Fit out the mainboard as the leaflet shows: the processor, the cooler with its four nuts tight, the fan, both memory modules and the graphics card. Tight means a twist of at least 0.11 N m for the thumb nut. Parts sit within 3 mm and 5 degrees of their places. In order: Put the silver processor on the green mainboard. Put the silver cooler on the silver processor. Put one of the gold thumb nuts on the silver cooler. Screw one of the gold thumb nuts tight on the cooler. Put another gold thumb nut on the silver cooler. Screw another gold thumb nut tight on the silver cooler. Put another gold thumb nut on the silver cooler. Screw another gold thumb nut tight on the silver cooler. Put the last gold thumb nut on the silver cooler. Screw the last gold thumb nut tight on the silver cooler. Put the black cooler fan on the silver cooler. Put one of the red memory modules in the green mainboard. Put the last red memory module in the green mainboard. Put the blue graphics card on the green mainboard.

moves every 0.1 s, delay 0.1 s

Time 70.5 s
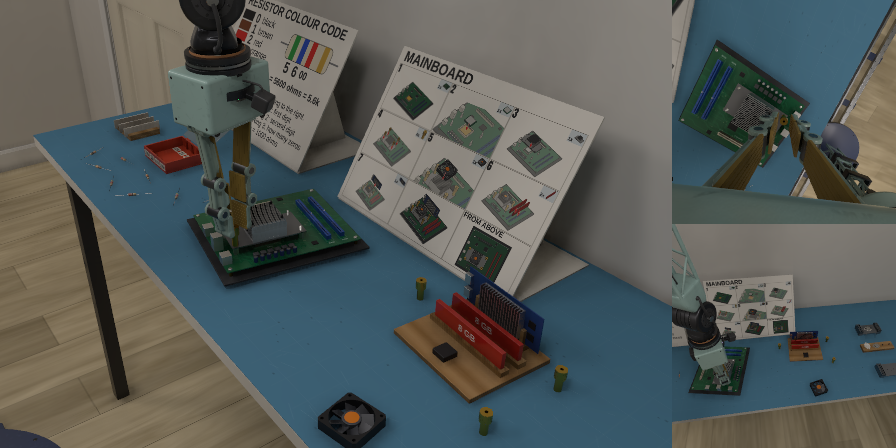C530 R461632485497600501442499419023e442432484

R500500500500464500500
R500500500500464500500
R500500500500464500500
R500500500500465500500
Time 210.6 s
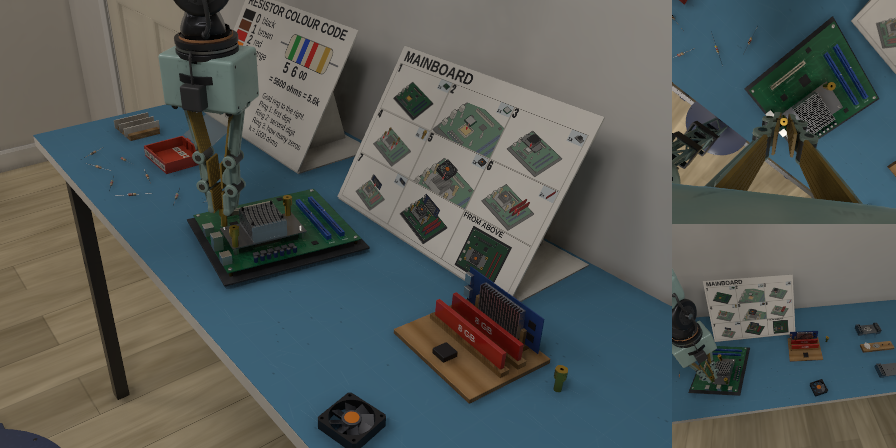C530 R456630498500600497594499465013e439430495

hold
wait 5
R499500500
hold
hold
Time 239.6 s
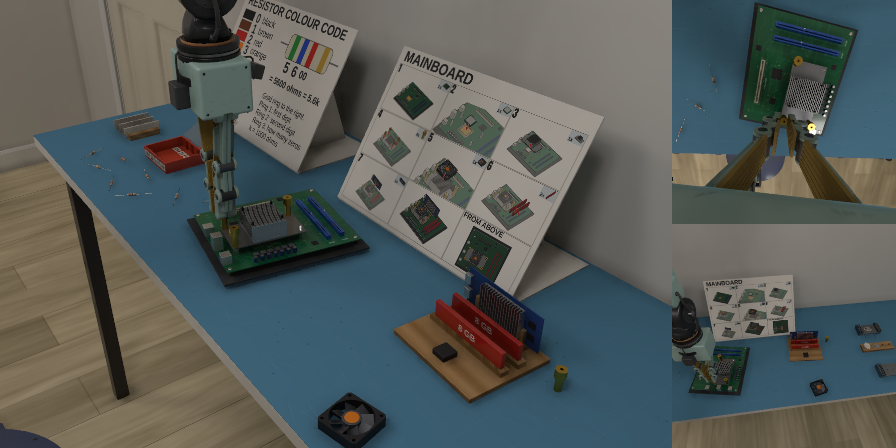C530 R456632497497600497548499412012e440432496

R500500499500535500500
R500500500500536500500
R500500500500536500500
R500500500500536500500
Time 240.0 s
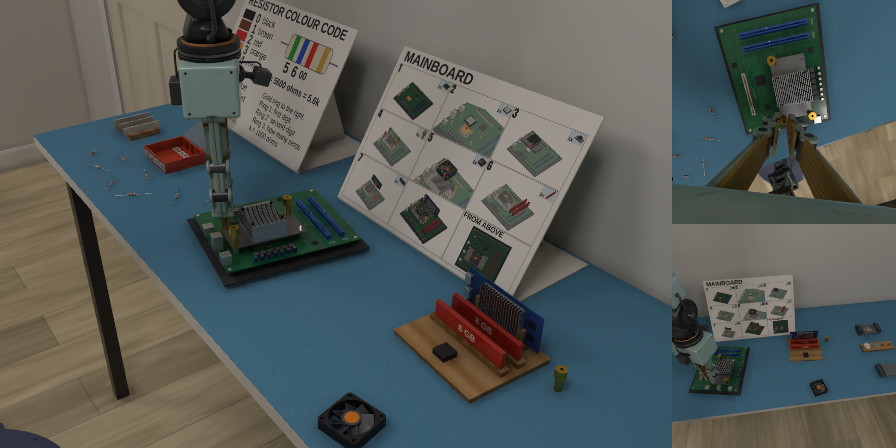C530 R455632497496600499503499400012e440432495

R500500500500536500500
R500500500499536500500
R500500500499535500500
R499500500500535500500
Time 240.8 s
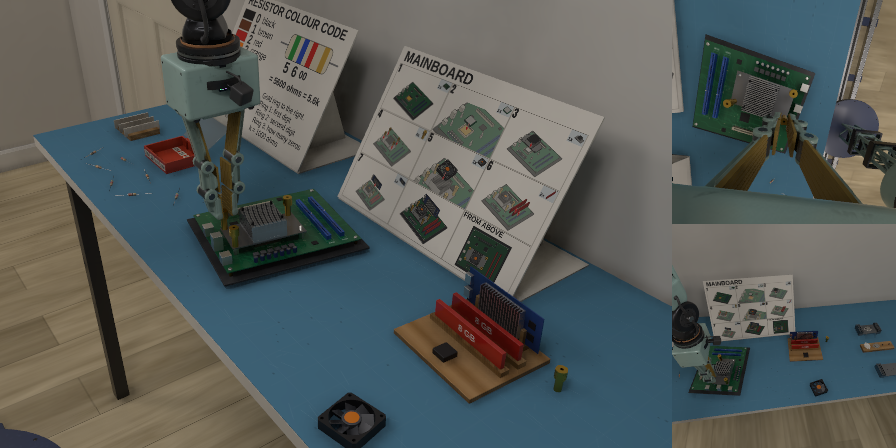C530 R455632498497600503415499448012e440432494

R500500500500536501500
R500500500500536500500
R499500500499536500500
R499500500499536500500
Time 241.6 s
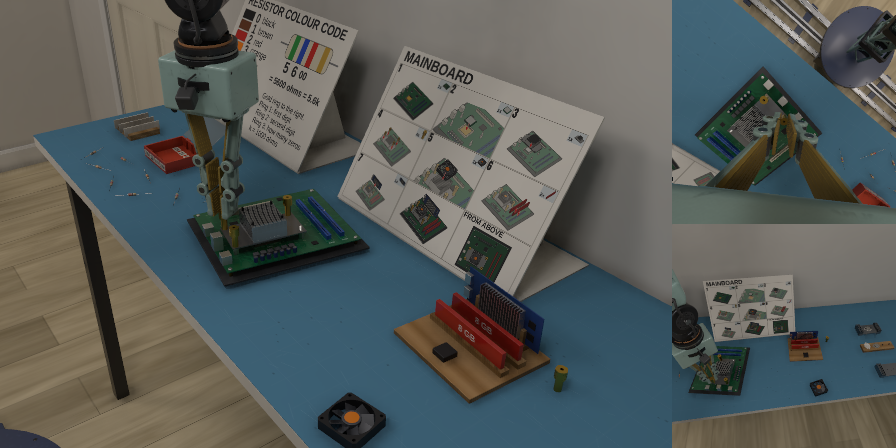C530 R455632499501600504413499548012e440432494

R500500500499536500500
R500500500499530500500
R500499500499517501500
hold
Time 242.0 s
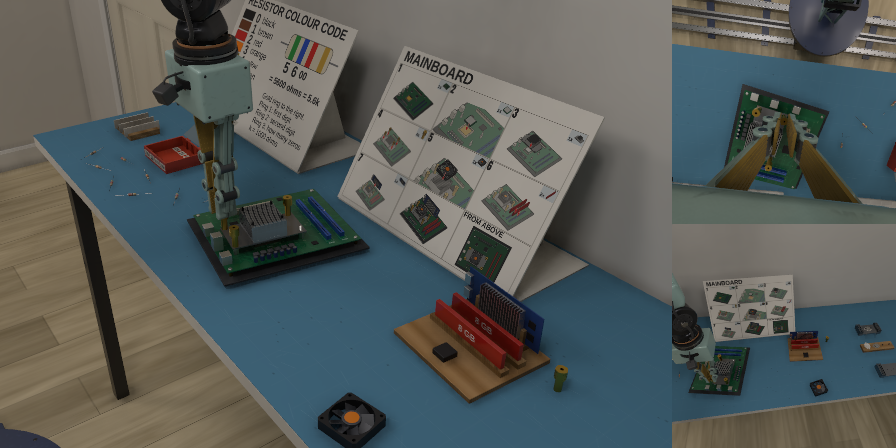C530 R456632499503600503447498585012e440432494

hold
hold
R500500500500500500514
R500500500500500500509
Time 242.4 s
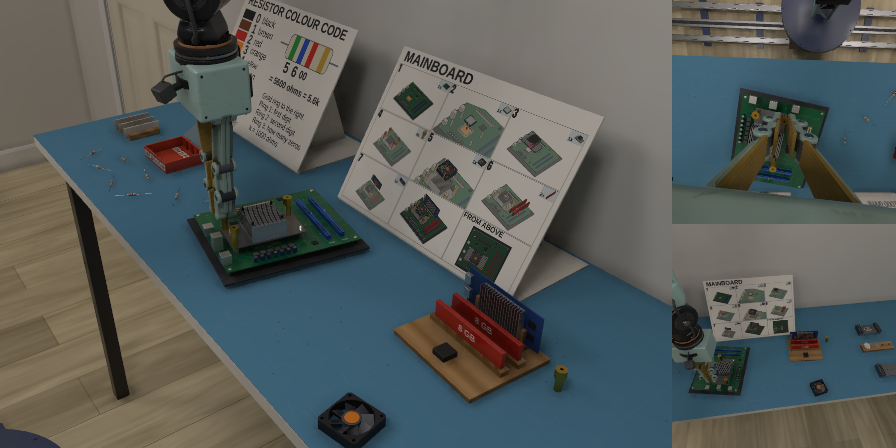C530 R456632499502600503451498587012e440432494

hold
hold
hold
hold
R500500500500495500500
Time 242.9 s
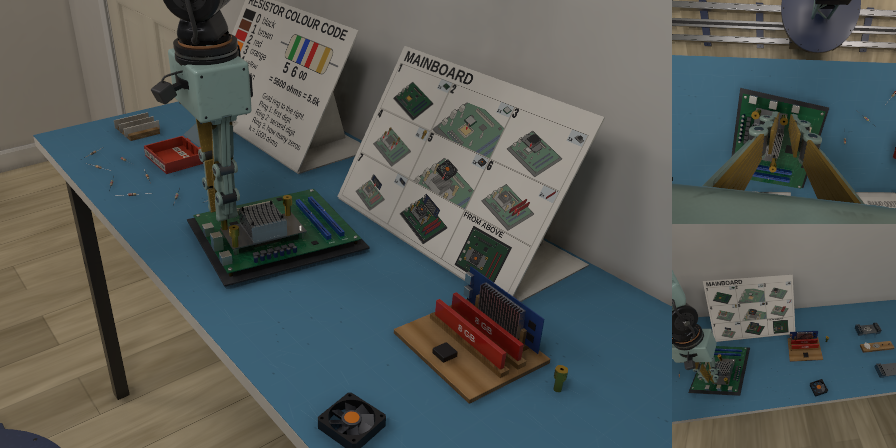C530 R456632499502600503451498587022e440432494

R500500500500481500500
R500500500500469500500
R500500500500464500500
R500500500500464500500
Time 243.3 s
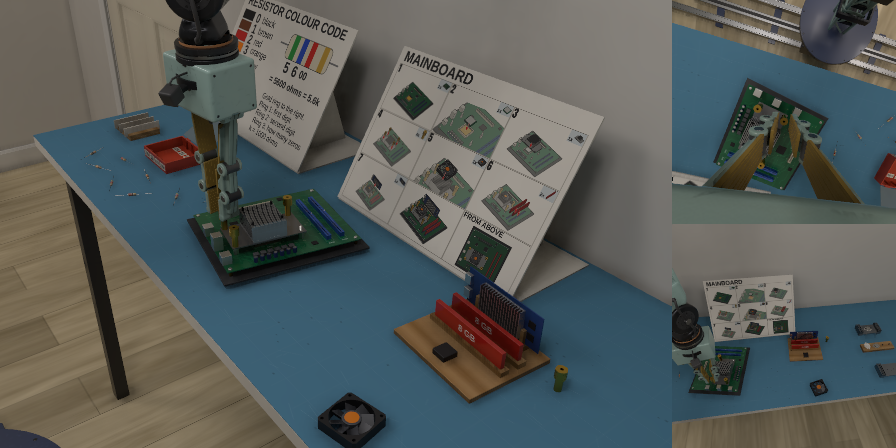C530 R455632499501600504427498568022e440432494

R500500500500464500500
R499500500501464500500
R499500500501464500500
R500500500500464500500
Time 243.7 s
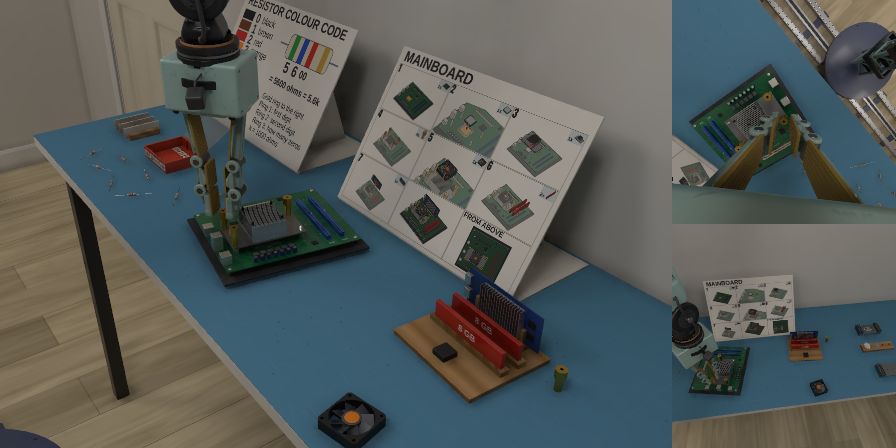C530 R455631499499600504402498522022e440432494

R500500500500464500500
R500501501500464500500
R499501500500465500500
R500500500500465500500
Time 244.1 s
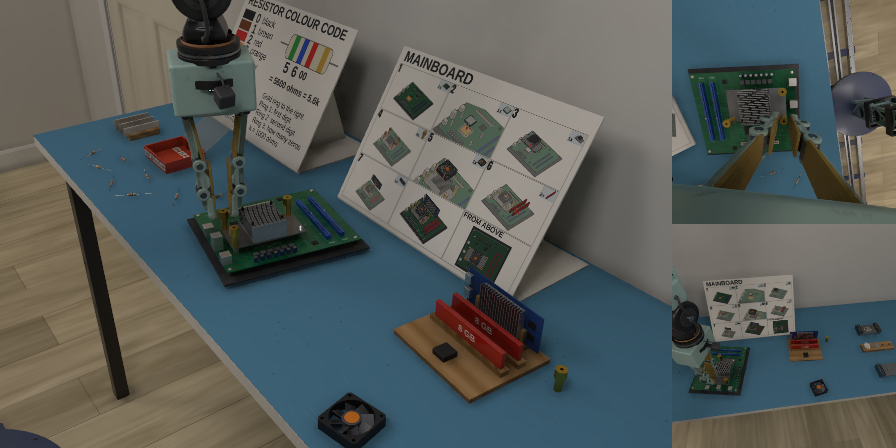C530 R455632498497600503405498469022e440432494

R500500500500464500500
R500500500500464500500
R500500500500464500500
R500500500500464501500
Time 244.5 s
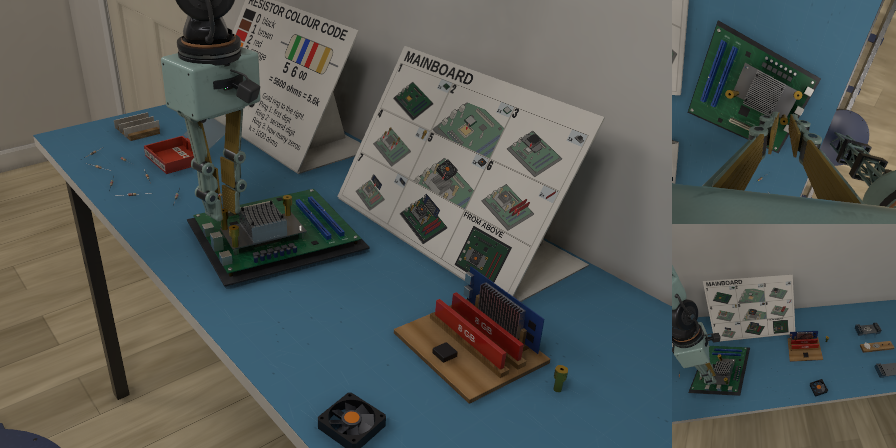C530 R455632498496600501433498426022e440432495

R500500500500465501500
R500500500500465500500
R500500499501464500500
R501500500501464500500
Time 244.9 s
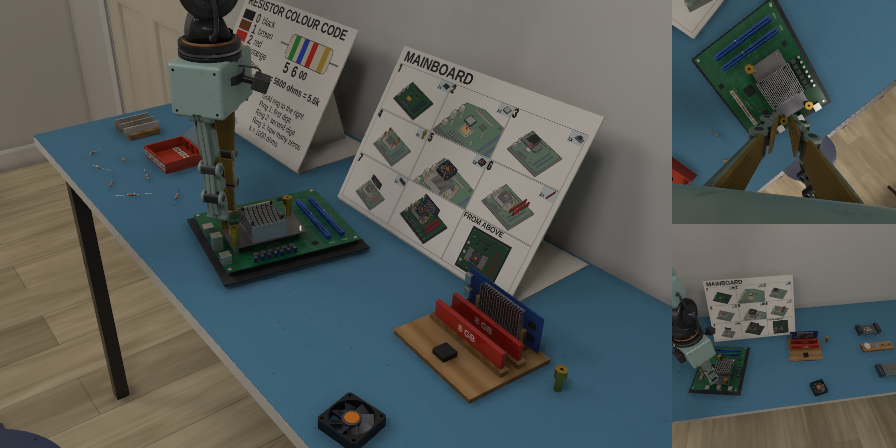C530 R455632497496600499480498402022e440432495

R501500500500464500500
R500500500500464500500
R500500500500464500500
R500500500500472500500
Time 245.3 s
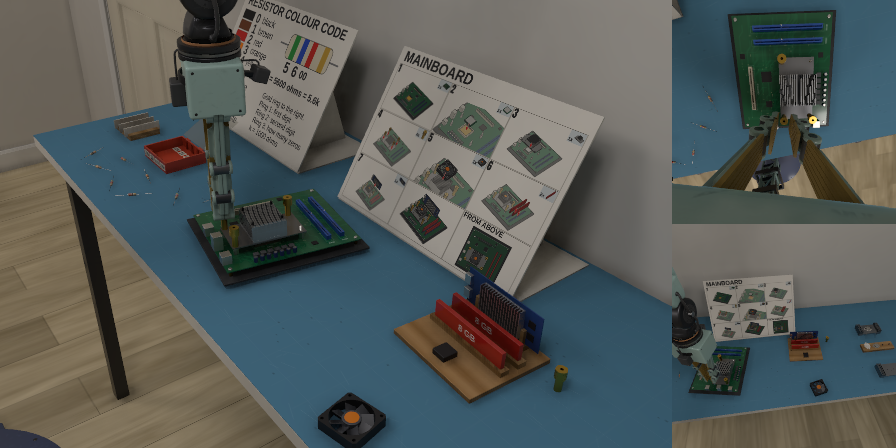C530 R455632497496600497532499405022e440432495

R500499500500486500500
hold
hold
hold
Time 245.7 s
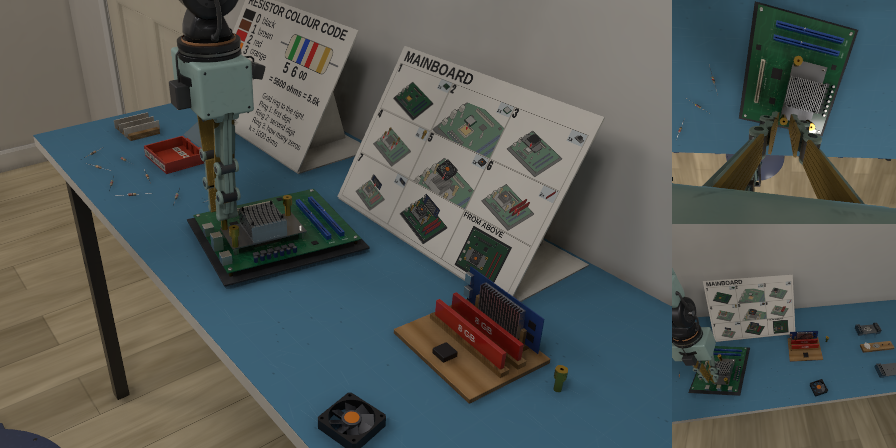C530 R456632497497600497550499413022e440432496

hold
R500500500500500500478
hold
hold
R500500500
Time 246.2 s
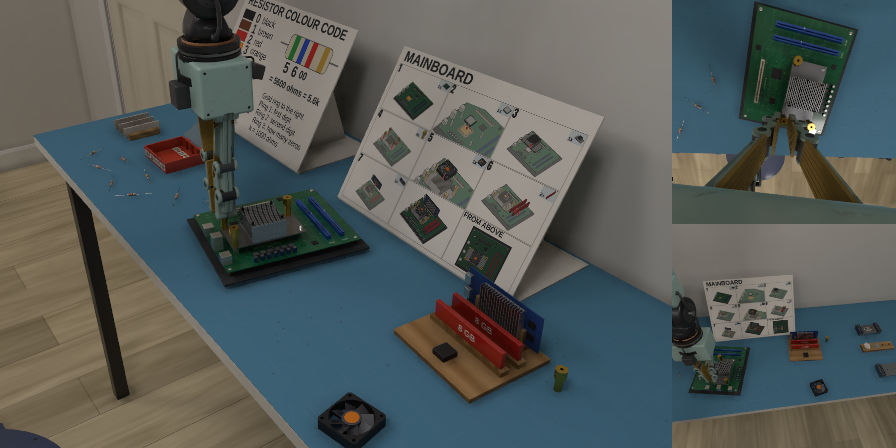C530 R456632497497600497549499413013e440432496

hold
hold
hold
hold
hold
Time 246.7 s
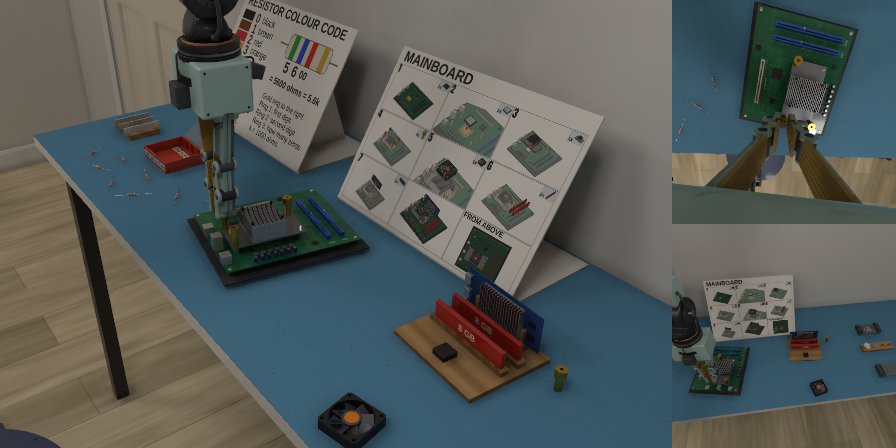C530 R456632497497600497549499413012e440432496

R500500500500508500500
R500500500500522500500
R500500500500533500500
R500500500500536500500
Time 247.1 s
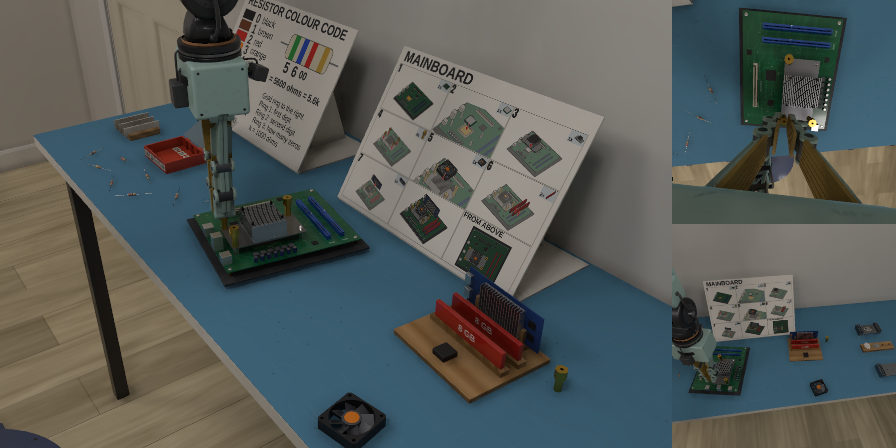C530 R456632497496600497530499405012e440432496

R500500500500536500500
R500500500500536500500
R500500500499536500500
R500500500499536500500
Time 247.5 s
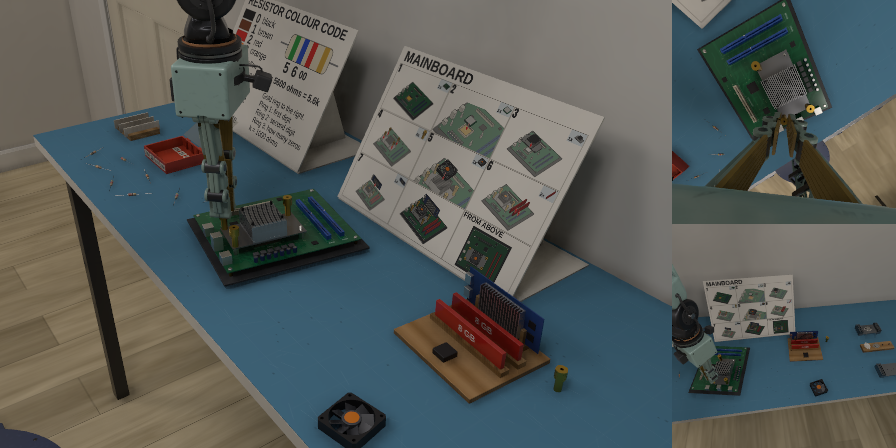C530 R455632497495600500478499403012e440432495

R500500500500536500500
R500500500500536500500
R500500500499536500500
R500500501499535500500
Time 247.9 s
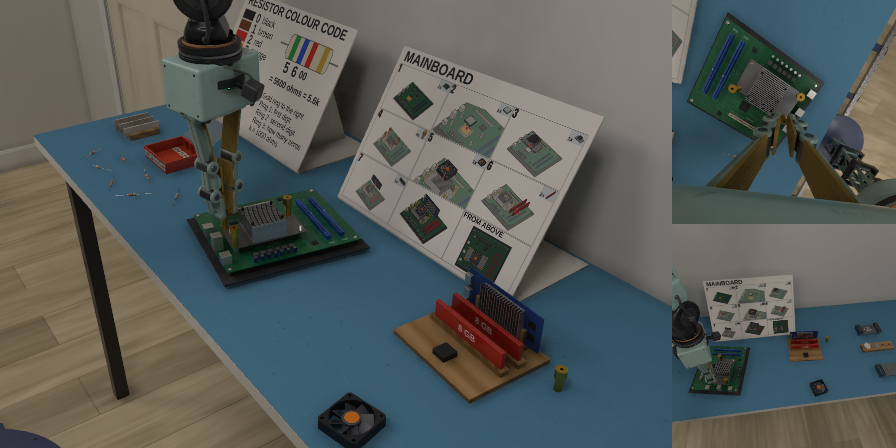C530 R455632498496600502431498427012e440432494

R499500501500535500500
R499500500500536500500
R500500499500536500500
R500500499500535500500
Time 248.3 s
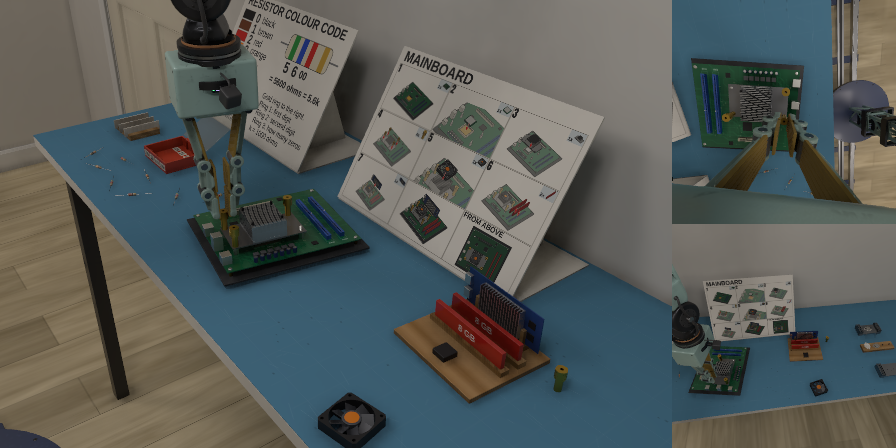C530 R455632498497600503404498472012e440432494

R500500499500536500500
R499500500499536500500
R499500501499536500500
R498500501499535500500
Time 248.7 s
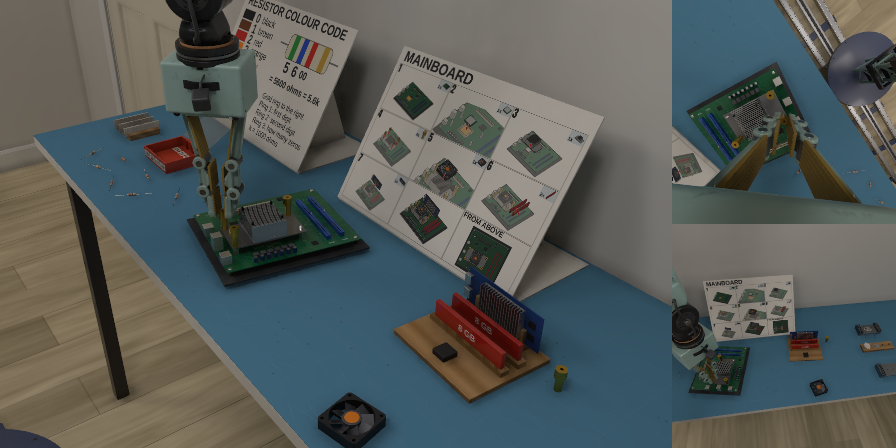C530 R455632499499600505403498524012e440432493

R499500500500535501500
R499499500500535501500
R499499499500536501500
R500499499500536500500
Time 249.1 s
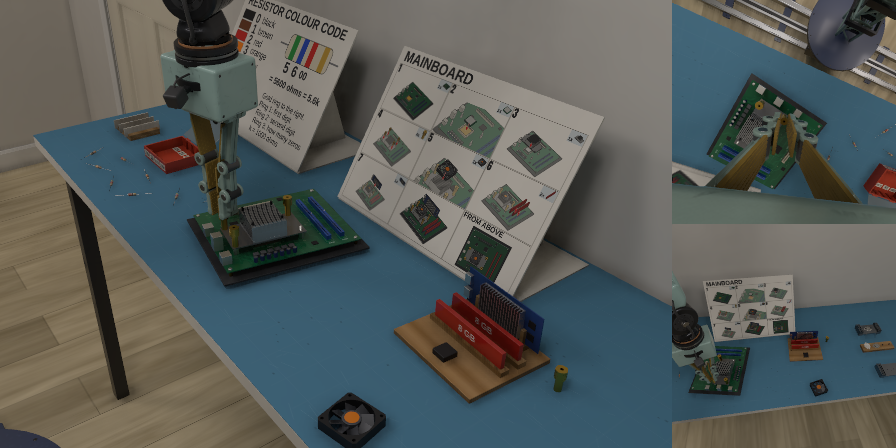C530 R455632499502600504428498569012e440432494

R500499500500526501500
hold
hold
R500499500499500500500
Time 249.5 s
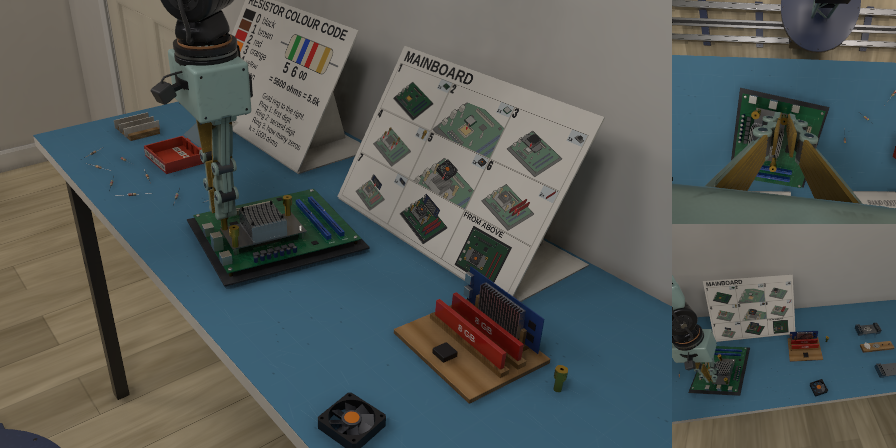C530 R456632499502600504451498587012e440432493

hold
hold
R500500500500500500514
R500500500500500500509
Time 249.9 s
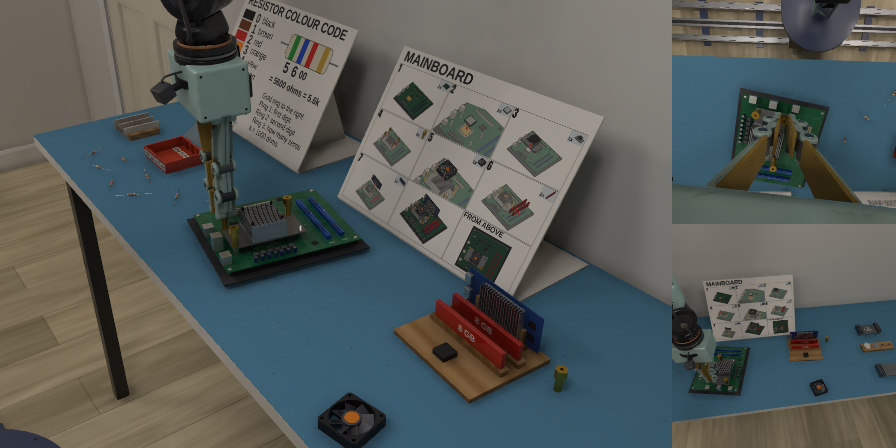C530 R456632499503600504451498587012e440432494

hold
hold
hold
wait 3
R500500500499500500500
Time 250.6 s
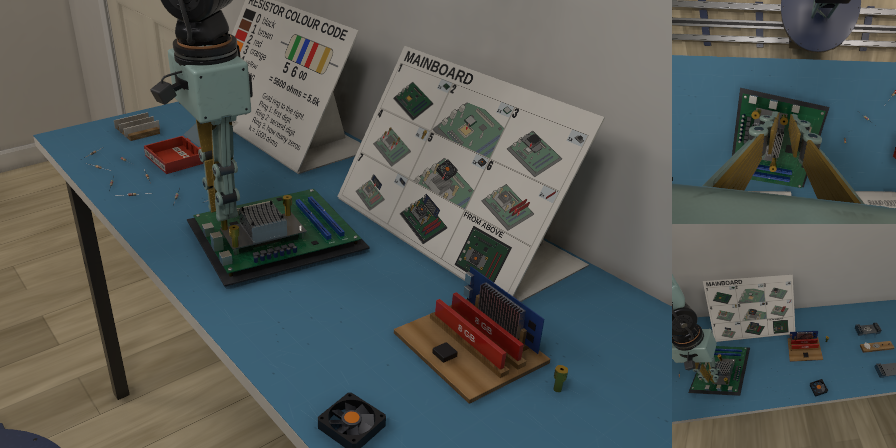C530 R456632499503600504451498587022e440432494

R500500500499500501500
R500500500498500501500
hold
hold
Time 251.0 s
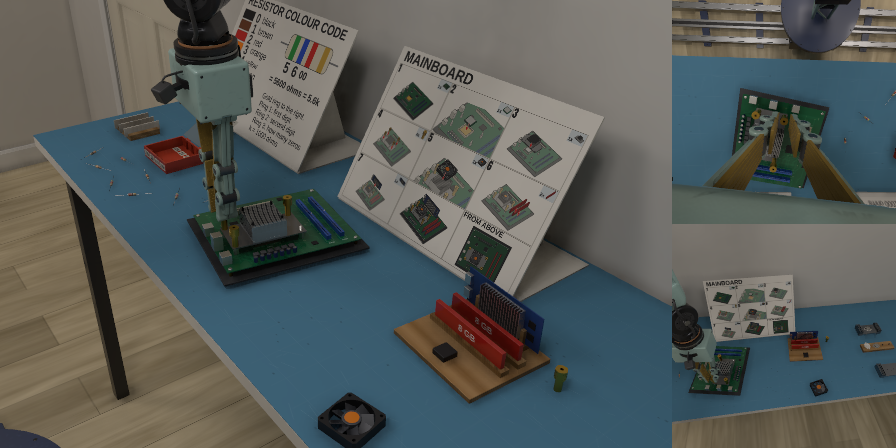C530 R456632499502600503451498587022e440432494

hold
hold
R500500500499491501500
R500500500499477501500
R500500500499467500500
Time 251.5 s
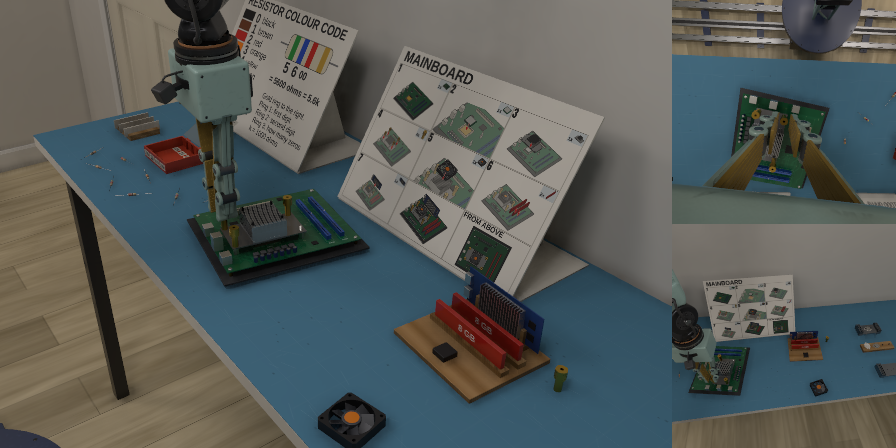C530 R456632499502600503447498585022e440432494

R499500500499464500500
R500500500500464500500
R500500500500464500500
R500500500500464500500
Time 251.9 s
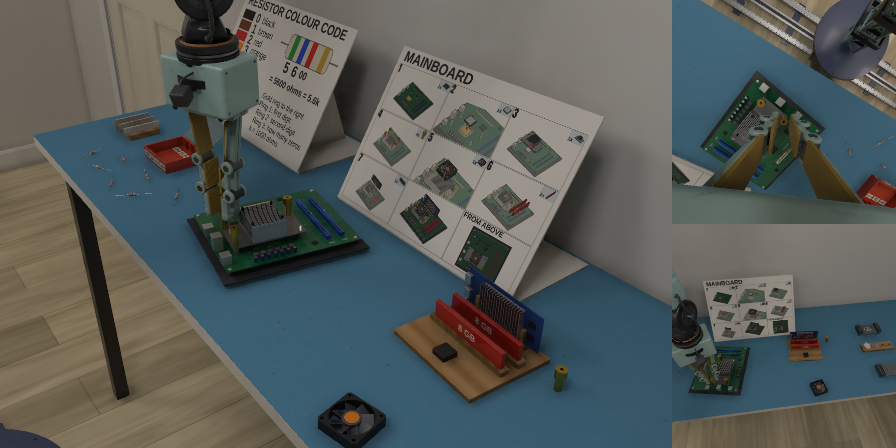C530 R455632499500600503413499549022e440432495

R500500500501464500500
R500500500501464500500
R500500500501464500500
R500500500500465500500
